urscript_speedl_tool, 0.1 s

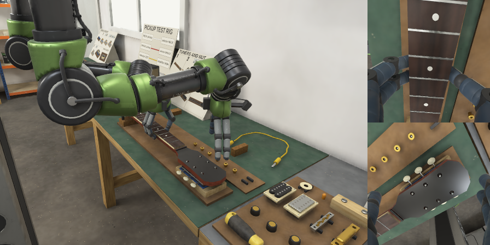R 103 363 666, 0 100 0, 8 0 -100, 126, tips 0 -75 146, 12 74 147, -12 74 147. L -81 436 860, -1 100 0, 82 1 57, 39, tips 0 29 145, 12 -28 146, -12 -27 147. Base. Camera 505, 1 42 91, 100 -2 0

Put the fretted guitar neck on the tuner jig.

speedl(in_tool([0.000, 0.000, 0.000, 0.00, 0.00, 0.00]), a=5) # right
rq_move(0) # right
set_thumb([0.000, 0.000, 0.000]) # right
set_index([0.000, 0.000, 0.000]) # right
set_middle([0.000, 0.000, 0.000]) # right
speedl(in_tool([0.004, 0.005, 0.019, 0.00, 0.00, 0.00]), a=5) # left
rq_move(205) # left
set_thumb([0.000, 0.000, 0.000]) # left
set_index([0.000, 0.000, 0.000]) # left
set_middle([0.000, 0.000, 0.000]) # left
set_base([0.000, 0.000, 0.00])
